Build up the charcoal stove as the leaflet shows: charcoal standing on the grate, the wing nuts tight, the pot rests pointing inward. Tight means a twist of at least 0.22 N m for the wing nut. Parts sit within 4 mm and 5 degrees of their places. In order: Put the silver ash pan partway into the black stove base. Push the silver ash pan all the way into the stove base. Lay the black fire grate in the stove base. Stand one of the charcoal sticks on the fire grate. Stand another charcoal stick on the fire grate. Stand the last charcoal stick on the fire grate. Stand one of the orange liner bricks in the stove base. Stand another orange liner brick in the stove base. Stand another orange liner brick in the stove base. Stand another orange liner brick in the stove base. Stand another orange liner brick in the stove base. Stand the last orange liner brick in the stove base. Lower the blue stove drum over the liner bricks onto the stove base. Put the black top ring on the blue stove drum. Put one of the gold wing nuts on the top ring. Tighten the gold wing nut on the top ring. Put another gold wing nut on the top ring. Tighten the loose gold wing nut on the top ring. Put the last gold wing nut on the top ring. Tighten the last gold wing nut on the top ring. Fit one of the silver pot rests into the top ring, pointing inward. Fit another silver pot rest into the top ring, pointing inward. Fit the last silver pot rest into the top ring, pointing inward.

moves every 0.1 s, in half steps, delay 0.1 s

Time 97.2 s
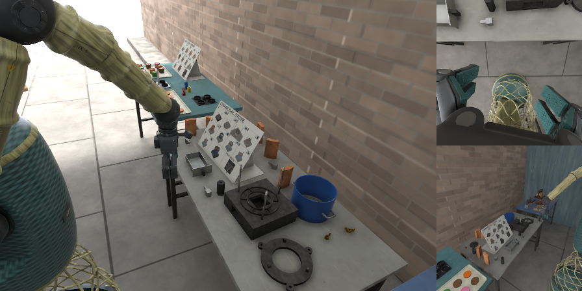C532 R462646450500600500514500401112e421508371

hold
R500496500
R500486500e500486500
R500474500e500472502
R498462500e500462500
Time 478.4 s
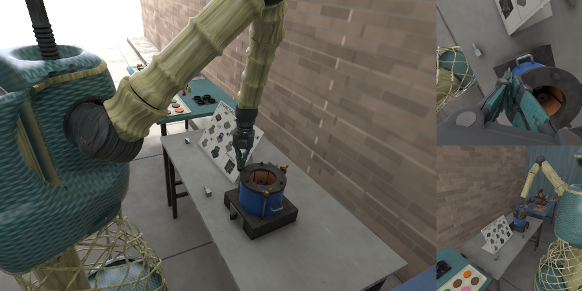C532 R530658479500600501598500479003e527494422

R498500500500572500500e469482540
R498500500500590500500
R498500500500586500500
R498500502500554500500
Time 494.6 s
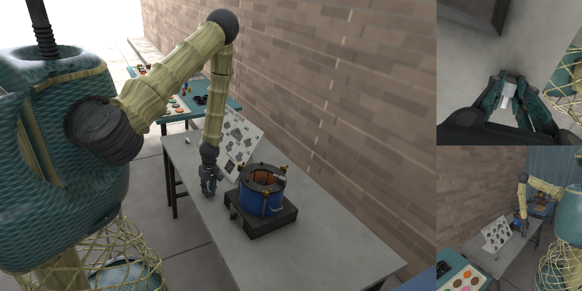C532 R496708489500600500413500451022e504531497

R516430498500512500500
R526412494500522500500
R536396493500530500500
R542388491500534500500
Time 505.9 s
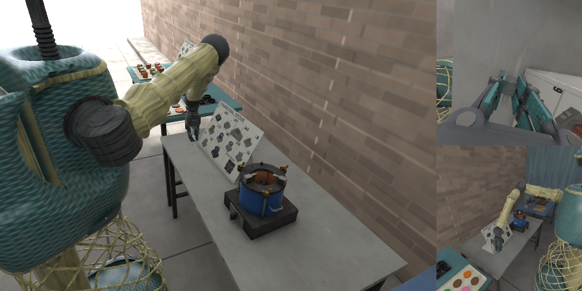C532 R471696589500600501593499537022e499552509

R571456409498510500500e553432439
R573456411498510500500e555438433
R573456411498510500500e551440429
R571456409498510500500e547442427
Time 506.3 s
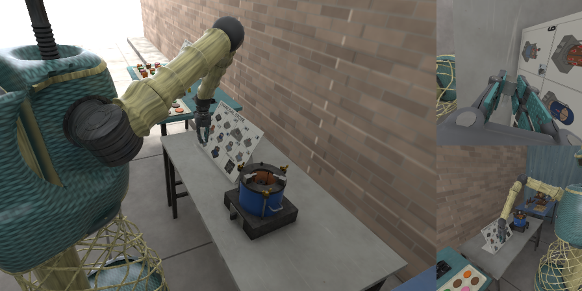C532 R486686569500600501595499530022e511536495

R569454409498510500500e545444423
R569454411498510500500e543446421
R569456411498510500500e541452419
R571456411498510500500e539454413
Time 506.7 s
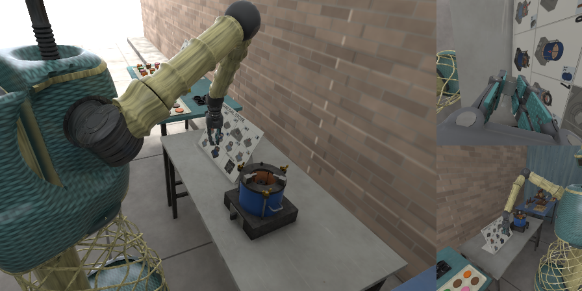C532 R502676550500600501597500523022e520523478

R571454411498510500500e537456407
R571454411498510500500e535458402
R569454411498510500500e531462402
R569456411498510500500e529464398
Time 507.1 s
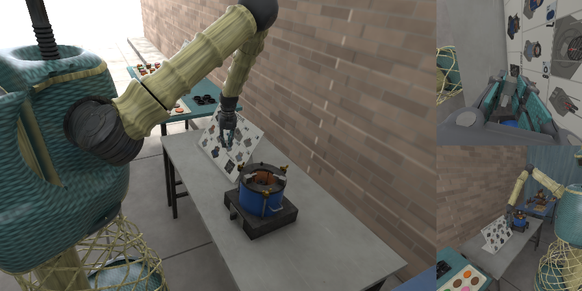C532 R519665528500600500599500514022e530511452

R571456409498510500500e525468394
R571456409498510500500e524472390
R569456409498510498500e520476388
R567458413498510498500
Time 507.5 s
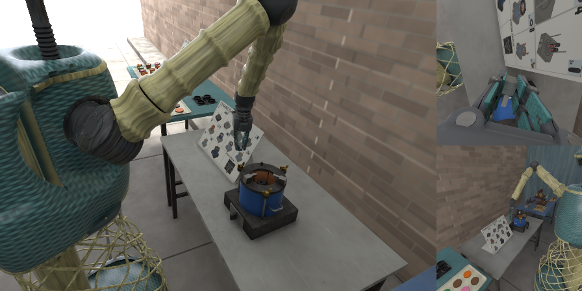C532 R534656508500600500600500507022e536505428

R563464421498510500500
R557472429498508500500
R549490439498506498500e509502434
R539504453498506498500e511508454
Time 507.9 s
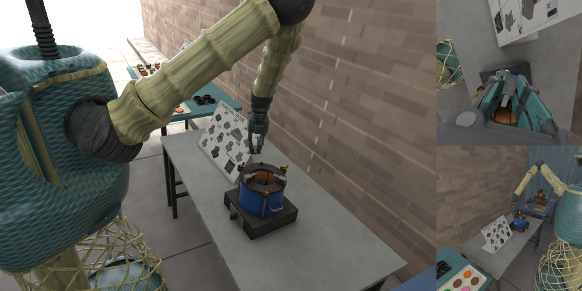C532 R546649493500600500600500501022e537503412

R526510470e506508478
R516510484500502500500e504504494
R506506494e502502500
R502502498e502502502
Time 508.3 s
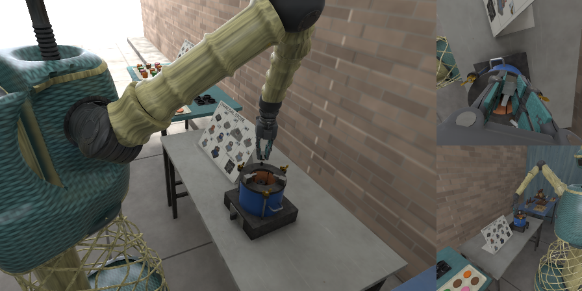C532 R552651486500600500600500498022e539504405

Re500502502
hold
hold
R498498502
hold
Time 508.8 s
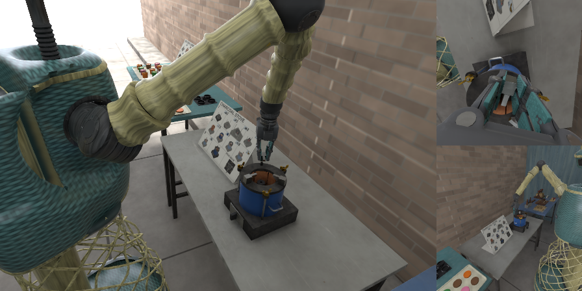C532 R553652485500600500600500498022e539505405

hold
R498508498
R496518496
R498522498
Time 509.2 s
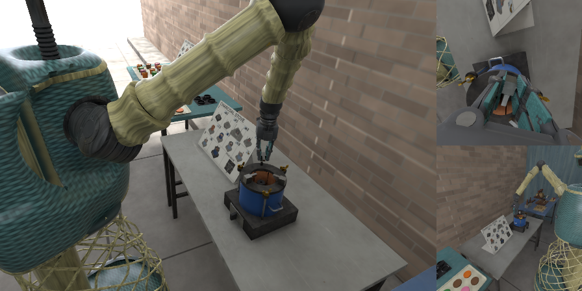C532 R552652485500600500600500498022e539505406

R500522500
R500520502500500500500
R498516502e508512506
R498508504
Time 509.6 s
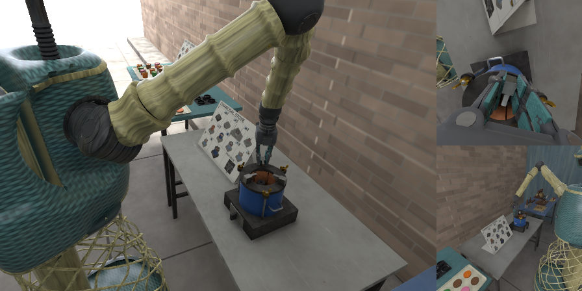C532 R552657485500600500600500497022e540507409

hold
hold
hold
hold
R498504502502500500514
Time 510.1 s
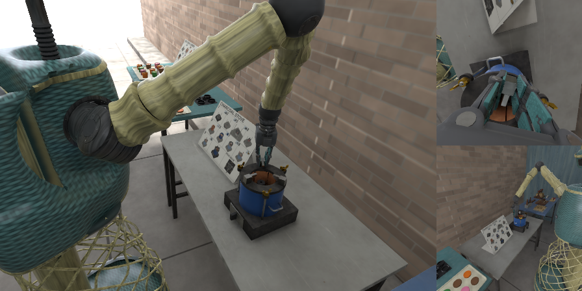C532 R552658485500600499600500497022e541508410

R498504502502500500510
hold
R500500500
hold
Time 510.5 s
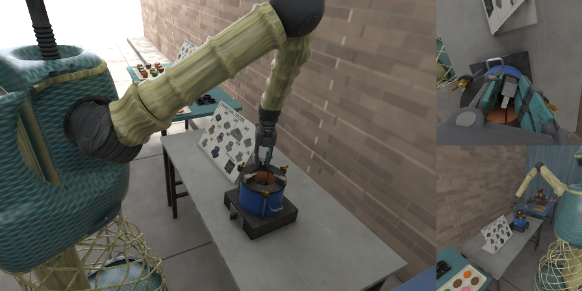C532 R552659485500600499600500498032e541508410

hold
hold
hold
R498480500
R496456498500500500540
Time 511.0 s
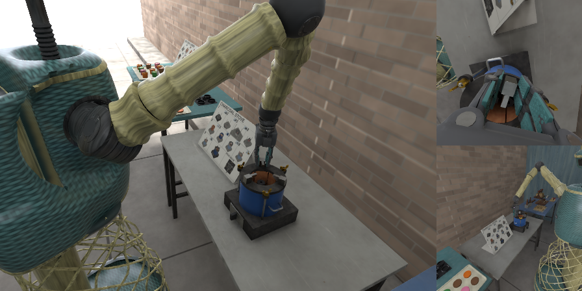C532 R552659485500600500600500497032e541508410

R488430496500500500540
R476414494500500500540e469460450
R462412489500500500540e465456446
R450418483498500500540e461456449
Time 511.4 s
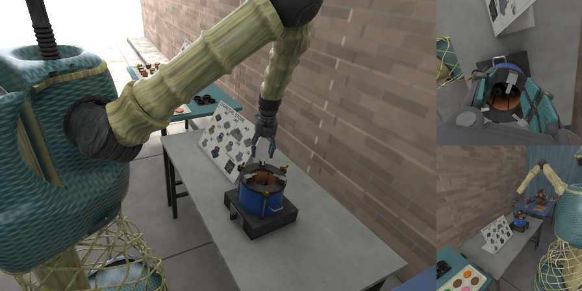C532 R549643484500600500600500497072e534498398

R454430483498500500540
R462446485
R474462490
R486478494
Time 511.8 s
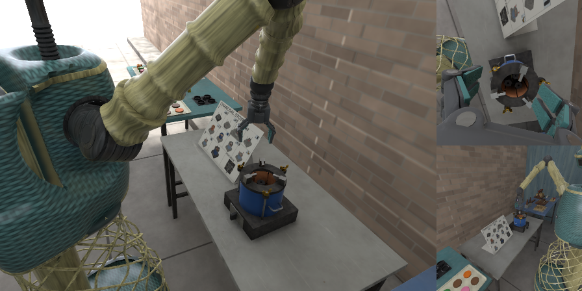C532 R540628480501600500600499497112e527491390

R494490498
R496496500
hold
hold
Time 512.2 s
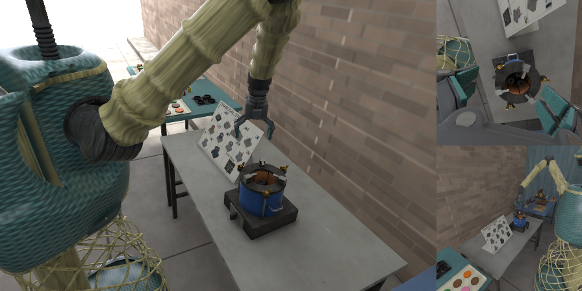C532 R538626480500600499600500497112e526490389

hold
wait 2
R498498502
hold
R500500500
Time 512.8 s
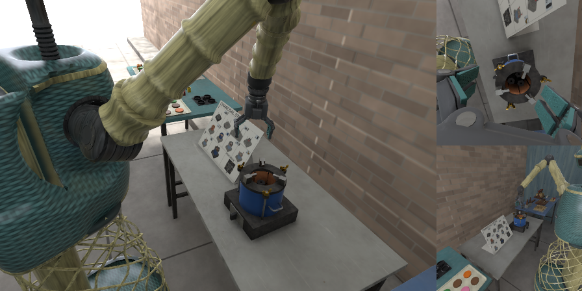C532 R538626480500600499600500497112e526490389

R500500500
hold
hold
hold
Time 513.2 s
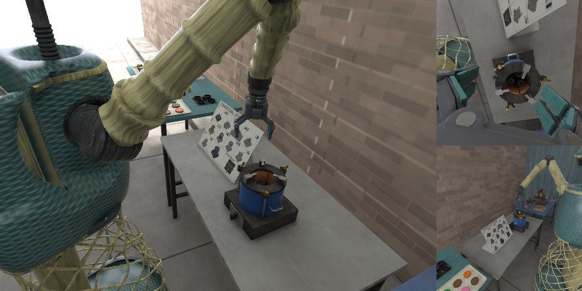C532 R538626480500600499600500497112e526490389

hold
hold
hold
hold
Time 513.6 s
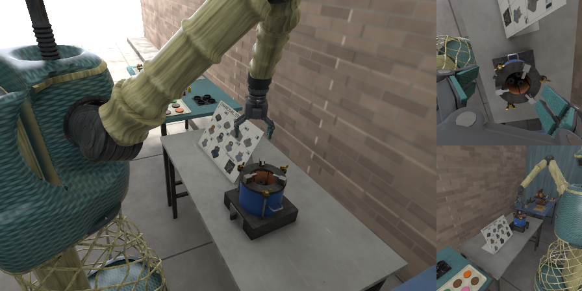C532 R538626480500600499600500497112e526490389

done
